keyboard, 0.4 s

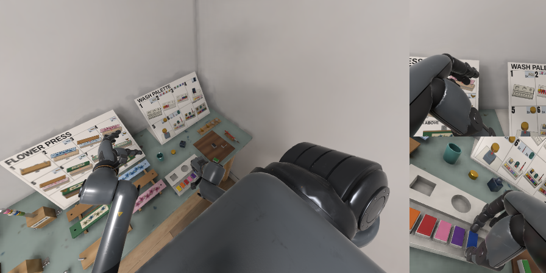R -38 699 304, -4 100 1, -49 -3 87, 12, tips 17 27 123, 25 65 124, 6 45 63, -14 43 56. L -305 462 319, 24 65 73, 79 30 -53, 96, tips 17 13 122, 29 -106 123, 6 -107 125, -18 -107 121. Base. Camera 1534, 0 79 61, 100 0 0

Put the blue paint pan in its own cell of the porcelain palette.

R> a1 f2 s1 l3 x12
